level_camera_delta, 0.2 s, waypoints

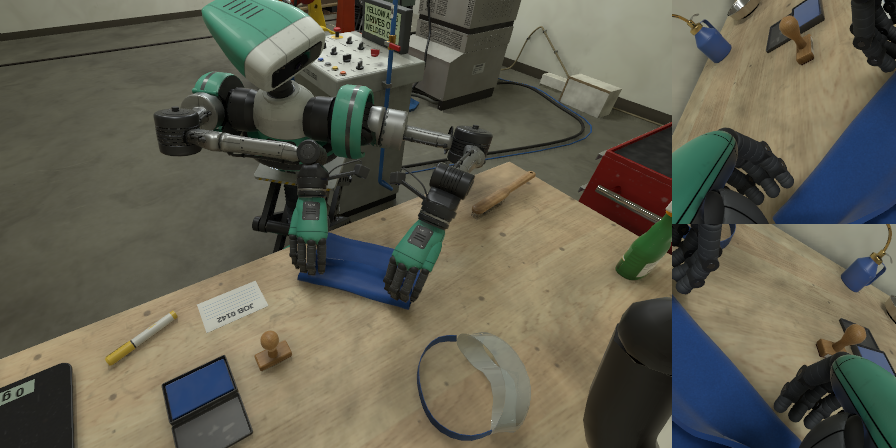R -41 579 535, 0 100 -6, -4 -6 -100, 42, tips 15 18 124, 21 75 125, 3 76 126, -12 76 122, -27 78 109. L 127 578 472, -3 100 -4, 62 5 79, 42, tips 15 -18 124, 21 -75 125, 4 -76 125, -12 -76 121, -27 -78 109. Camera 624, -1 67 75, 100 1 0

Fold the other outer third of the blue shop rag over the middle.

R503472508500500500498t500501499i500499499m500499499r500497500l500499499 L504471509500500500497t500498500i500502500m500502500r500502500l500501500
